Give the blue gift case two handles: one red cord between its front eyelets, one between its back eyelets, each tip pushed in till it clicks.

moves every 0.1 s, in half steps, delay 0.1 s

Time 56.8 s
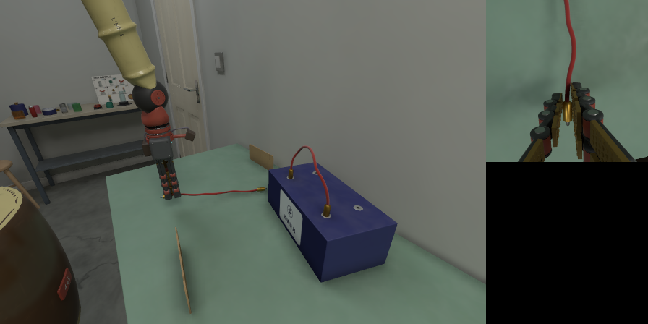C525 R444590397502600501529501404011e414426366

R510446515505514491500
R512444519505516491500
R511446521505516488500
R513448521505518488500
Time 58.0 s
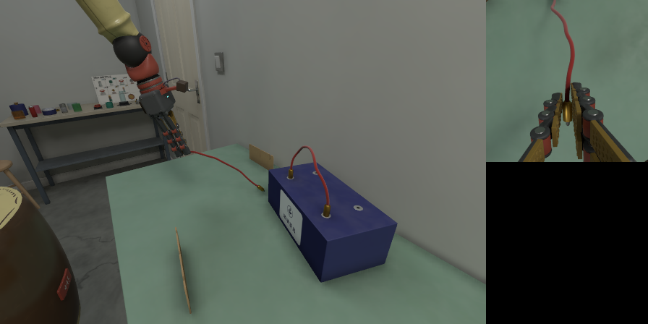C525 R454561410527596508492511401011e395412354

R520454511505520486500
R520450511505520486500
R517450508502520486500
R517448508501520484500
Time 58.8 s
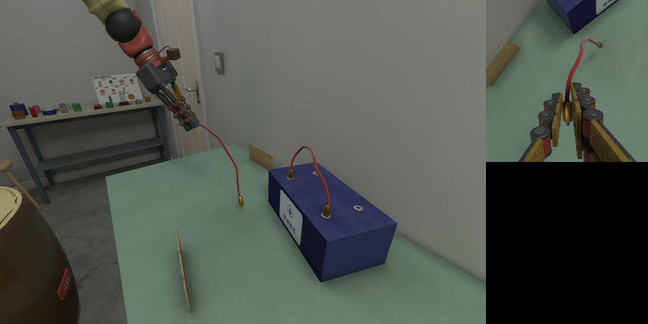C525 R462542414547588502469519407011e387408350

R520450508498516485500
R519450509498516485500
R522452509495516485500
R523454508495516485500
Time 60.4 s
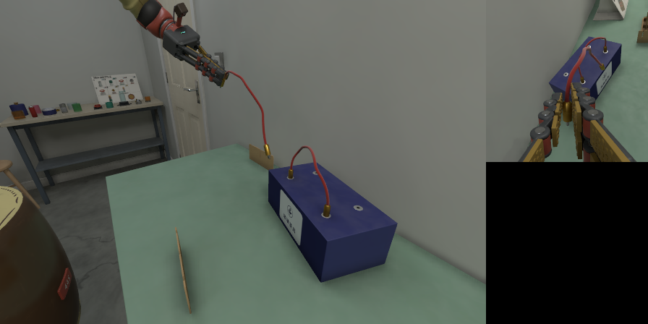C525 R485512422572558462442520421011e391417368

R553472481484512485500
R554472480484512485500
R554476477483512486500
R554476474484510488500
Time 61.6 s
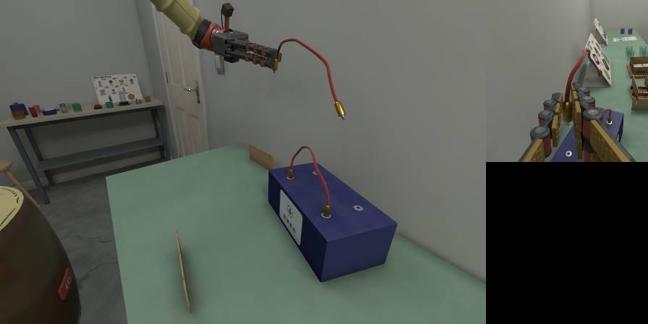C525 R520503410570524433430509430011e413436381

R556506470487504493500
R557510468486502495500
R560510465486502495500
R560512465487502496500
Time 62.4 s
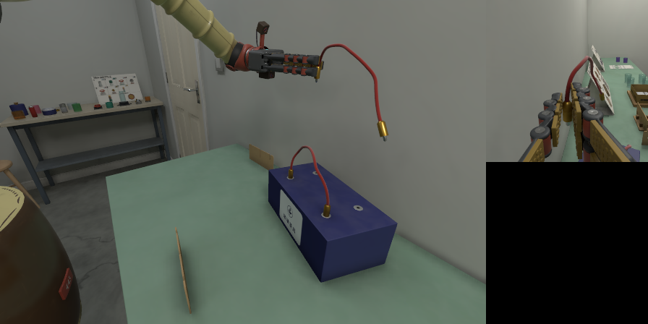C525 R544509399568507427427501432011e431453383

R521506484496500499500
R515506487496500499500
hold
hold
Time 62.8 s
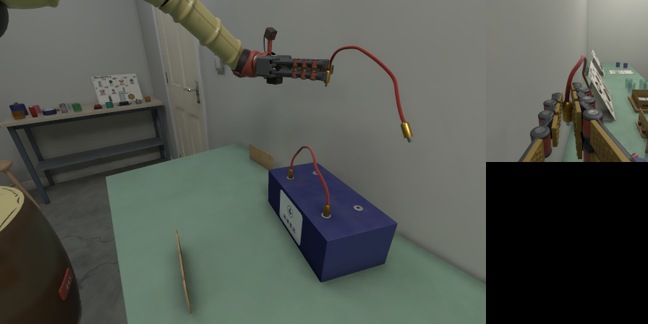C525 R548511397568505426426499432011e433456383

R498496496
hold
hold
hold
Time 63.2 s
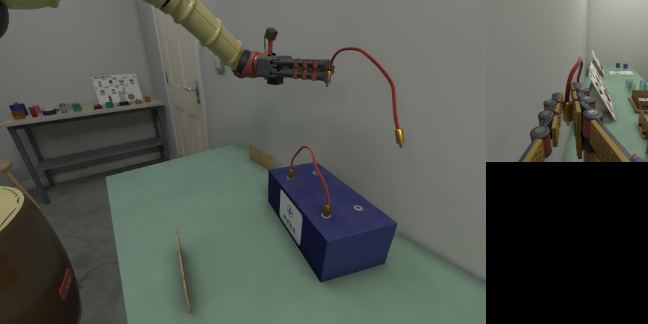C525 R548511397568505427426499432011e434456383

hold
R497496497
hold
hold
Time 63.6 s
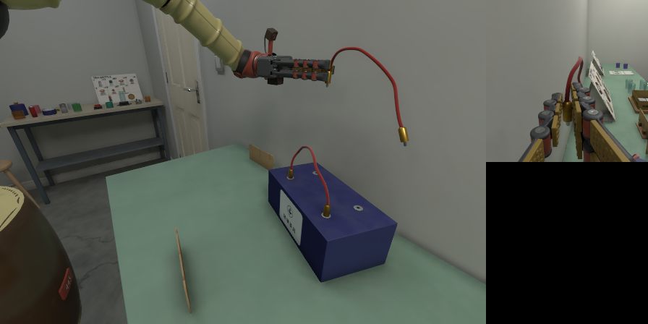C525 R548511397568505427426499432011e434456383

hold
hold
hold
hold
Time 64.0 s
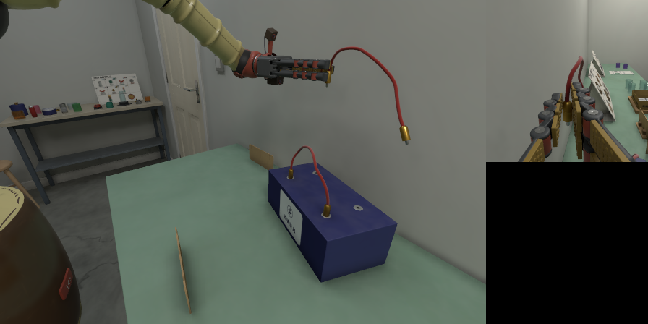C525 R548511397568505427426499432011e434456383

hold
hold
hold
hold
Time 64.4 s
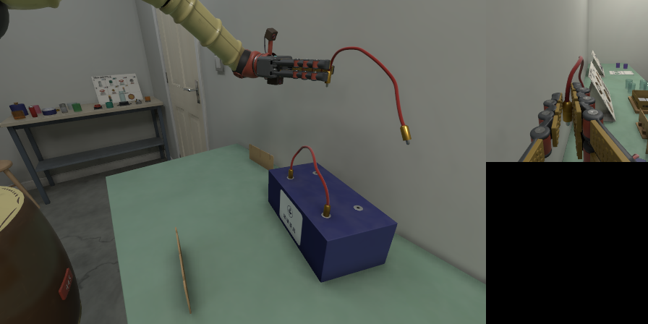C525 R548511397568505427426499432011e434456383

hold
hold
R497500497
R494504497
R493510499500502500500
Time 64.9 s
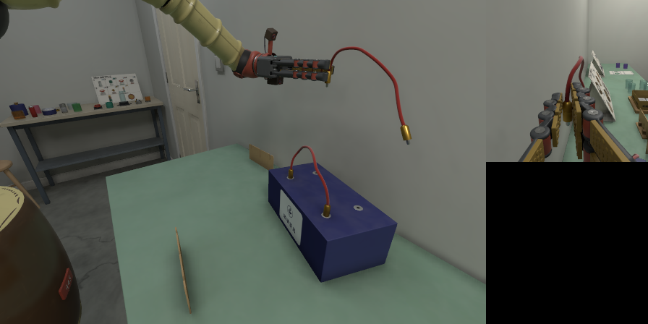C525 R548511397568505427426499432011e434456383

R490514499
R490520499500504500500
R490524499499504499500
R492526500500506500500
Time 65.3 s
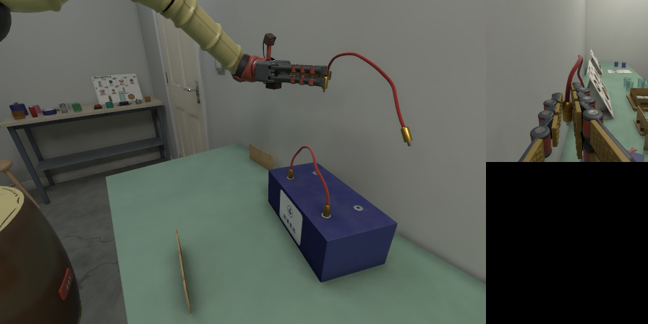C525 R546515397566505425425499434011e434460385

R490526502500504500500
R490524502500504500500
R489522500500504500500
R490524499501504499500
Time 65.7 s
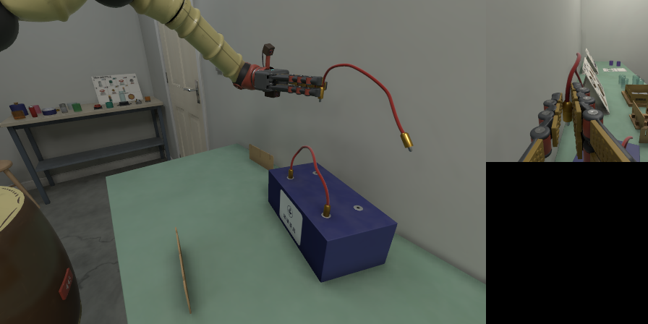C525 R545521398564504423423499436011e435463386

R491526497501504499500
R493526499500504500500
R493526499
R492528500500502500500
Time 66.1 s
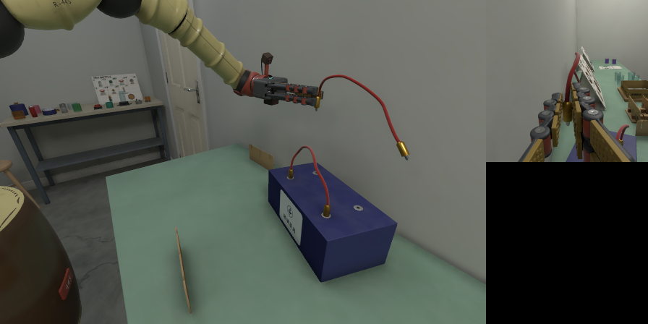C525 R543526398562504422421500438011e436468388

R493526499500502500500
R493526499500502500500
R493526499500502500500
R493526499
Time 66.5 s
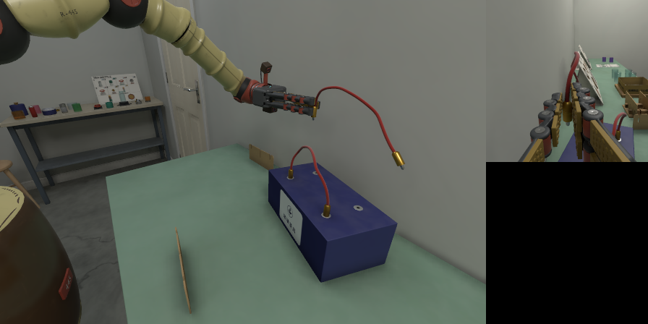C525 R542533399561504421420499439011e437473390

R493526499500502500500
R493528499
R493526499
R494526497
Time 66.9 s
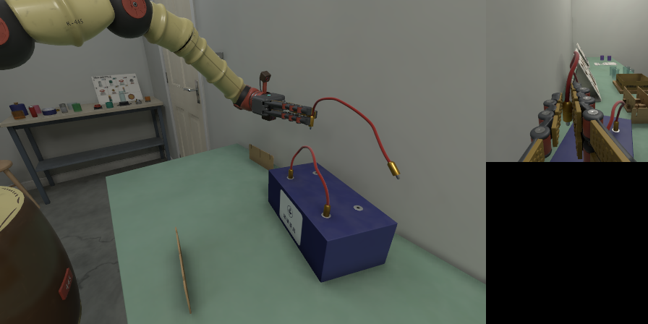C525 R541539400560504420420499440011e438478392

R494526497
R496528496
R497526497
R498526496
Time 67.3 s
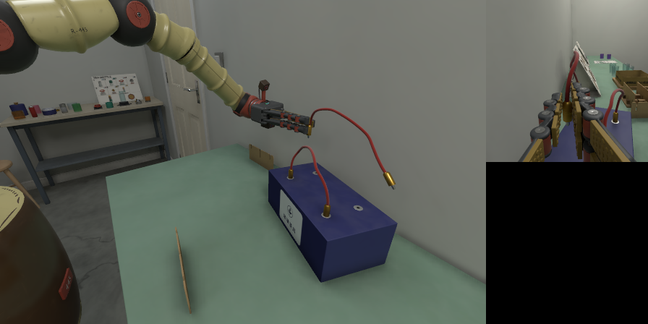C525 R540545400560504420420499440011e438481392

R498524496
R500526494
R503526494500498500500
R505526494
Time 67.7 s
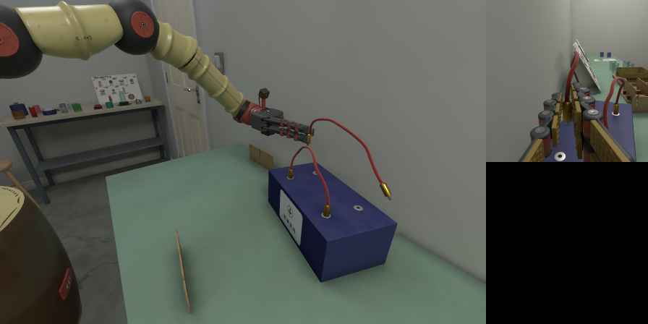C525 R541552399560504420420499440011e439486393

R505524494500498500500
R508522494501498499500
R510524493500496500500
R511524491
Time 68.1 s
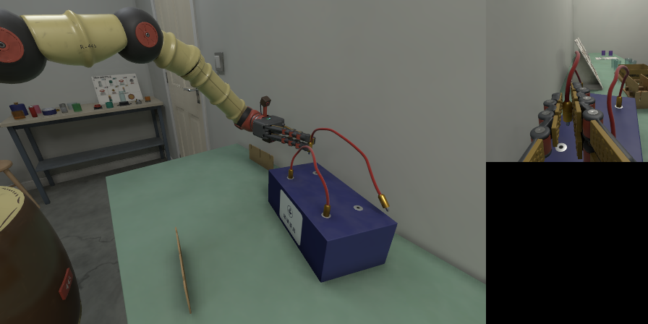C525 R542557399560504420420499439011e440490393

R514524491
R514522491501498499500
R514522491
R511518494500496500500
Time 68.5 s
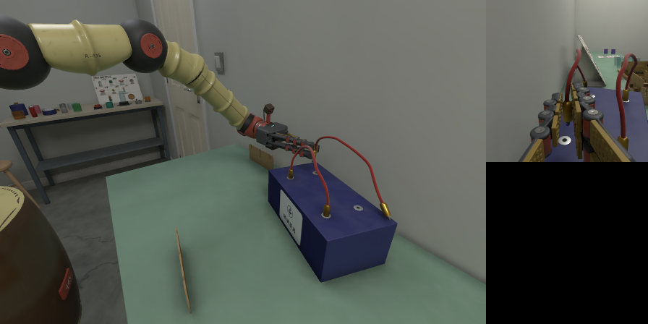C525 R545563398562504421421499438011e443496393

R507516496
R504514496
R501512496
R501508496
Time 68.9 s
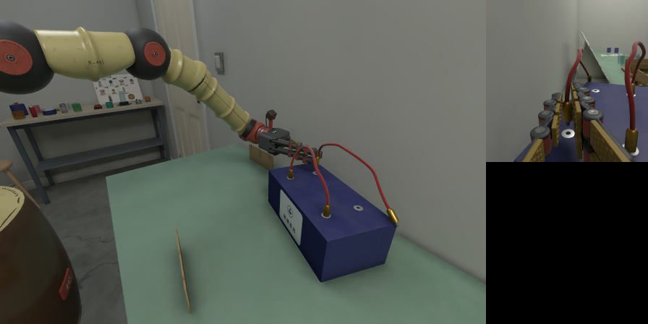C525 R547567397563504422422499437011e443499392

R501506496
hold
hold
hold
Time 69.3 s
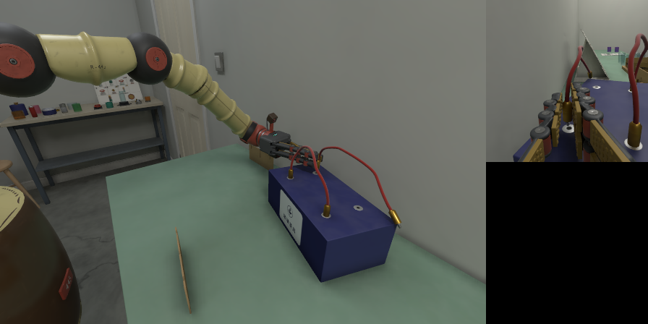C525 R548569397563504422422499437011e444501392

hold
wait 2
R496494496
hold
hold
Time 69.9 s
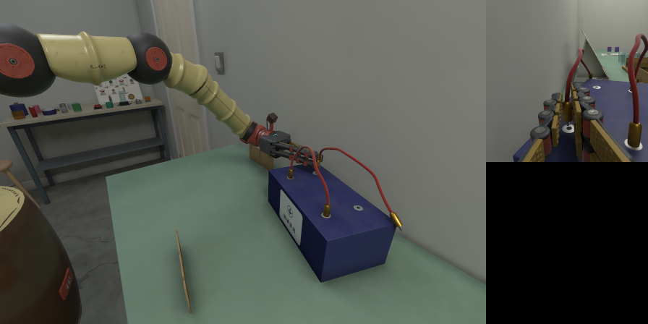C525 R548568397563504422422499437011e444500392

hold
hold
hold
R498496496500502500500
R500496497500504500500
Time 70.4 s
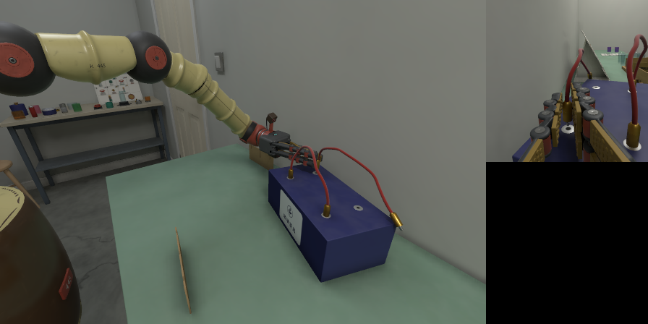C525 R547568397563504422422499437011e444500392

R499498499501504499500
R499496499501504499500
R497496497499506499500
R497496497499508499500
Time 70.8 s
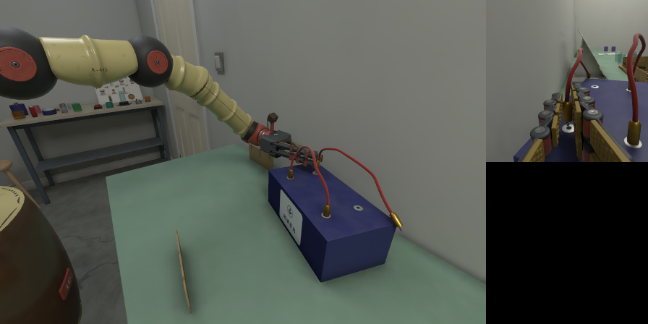C525 R548568397560504420420500440011e444503393

R497498497500506500500
R500496497500506500500
R500494497500506500500
R498498496500506500500
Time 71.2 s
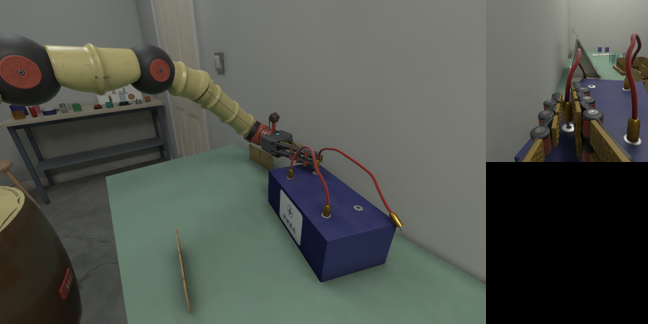C525 R548568398556504417417499444011e444508393

R497498497500504500500
hold
R497496497500504500500
hold
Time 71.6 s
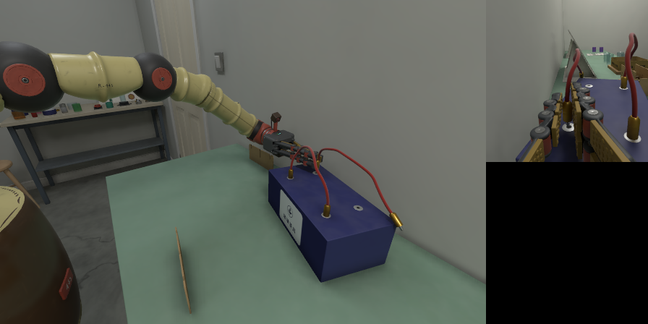C525 R548569398554504416416499446011e445511393

R498496496
hold
hold
hold
R497496494
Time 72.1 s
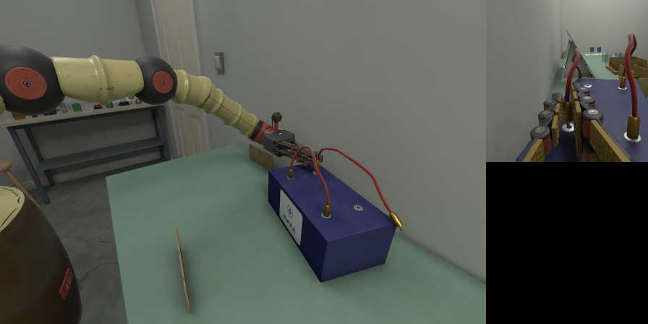C525 R548569398553504415415499447011e445512393

R496498493
hold
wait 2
R497498494
hold
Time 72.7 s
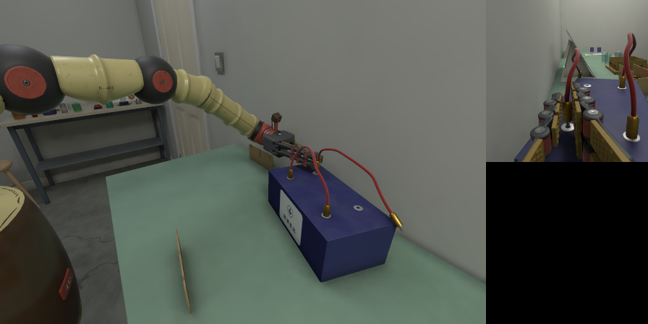C525 R548569397553504415415499447011e445512393

hold
R497498497
hold
R497500497
